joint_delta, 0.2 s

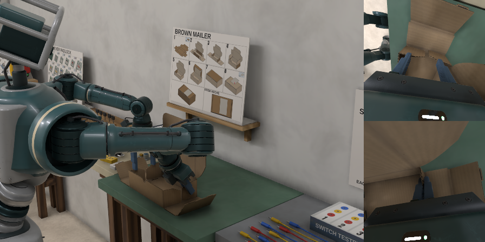R joints 87 30 -111 106 46 -66 92, 512 -103 36, 52 -1 -85, -1 -100 0, 2. L joints 86 30 -97 92 87 -81 152, 479 108 73, -1 0 -100, 100 -1 -1, 65. Torso joints 374. Base. Camera -481 -1338 768, 59 75 -30, 78 -62 -2

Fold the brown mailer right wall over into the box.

R500502501504492500506514 L493502494505489510506501 B500500500
